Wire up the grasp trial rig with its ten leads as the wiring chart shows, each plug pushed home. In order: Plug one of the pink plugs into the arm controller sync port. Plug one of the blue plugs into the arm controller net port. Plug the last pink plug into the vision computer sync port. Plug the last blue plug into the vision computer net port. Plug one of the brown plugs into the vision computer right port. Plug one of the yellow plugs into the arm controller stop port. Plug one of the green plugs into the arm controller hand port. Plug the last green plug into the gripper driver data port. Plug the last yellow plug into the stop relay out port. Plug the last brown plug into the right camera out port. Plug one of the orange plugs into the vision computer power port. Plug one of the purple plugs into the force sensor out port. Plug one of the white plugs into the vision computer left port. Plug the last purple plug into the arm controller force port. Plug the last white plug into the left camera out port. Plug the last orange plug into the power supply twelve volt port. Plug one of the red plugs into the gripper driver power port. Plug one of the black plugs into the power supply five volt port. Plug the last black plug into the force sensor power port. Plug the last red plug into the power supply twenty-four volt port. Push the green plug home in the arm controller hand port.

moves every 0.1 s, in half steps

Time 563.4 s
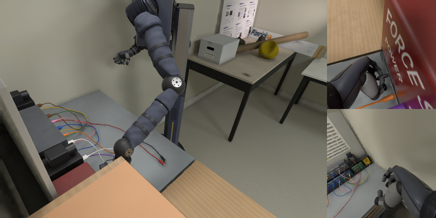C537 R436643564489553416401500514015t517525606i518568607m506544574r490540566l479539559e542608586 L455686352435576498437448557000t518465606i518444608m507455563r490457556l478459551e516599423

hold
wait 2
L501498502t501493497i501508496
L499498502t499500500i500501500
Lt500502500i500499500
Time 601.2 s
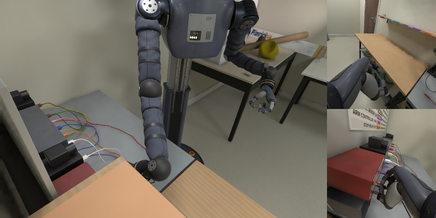C537 R461660347455587480432481570000t516535606i519556608m507545562r490543556l478542551e492602415 L614631432431564466456500590011t518471607i517435608m506457574r490460566l479461559e613607546

R489498493
R488500492
R488500491
Rt505514493
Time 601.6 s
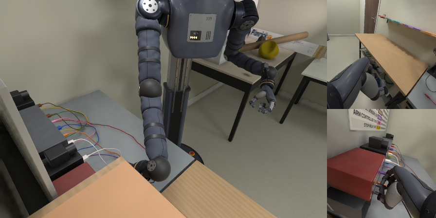C537 R461660347455587480432481570000t515536606i519556608m507545562r490543556l478542551e492601414 L614631432431564466456500590011t518471607i517435608m506457574r490460566l479461559e613607546

R488498491
R488500491
R486500490
hold
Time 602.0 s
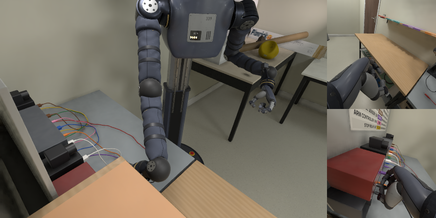C537 R460660347455587480432481570000t515536606i519556608m507545562r490543556l478542551e492601413 L614631432431564466456500590011t518471607i517435608m506457574r490460566l479461559e613607546

R487500488
R485500488
hold
hold
